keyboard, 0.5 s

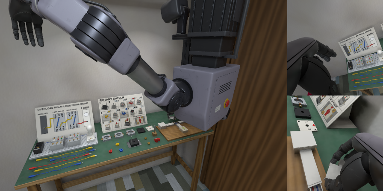R 268 674 1187, -7 97 -21, -92 2 39, 17, tips 15 24 124, 22 68 125, 5 45 63, -12 43 56, -28 40 51. L -380 7 551, 0 100 0, 66 0 -75, 96, tips 15 12 123, 26 -105 124, 5 -106 125, -16 -106 122, -40 -102 103. Base. Camera 746, 0 35 94, 100 -1 0

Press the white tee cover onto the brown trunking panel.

R> d20 f2 s18 k1 q18 x15
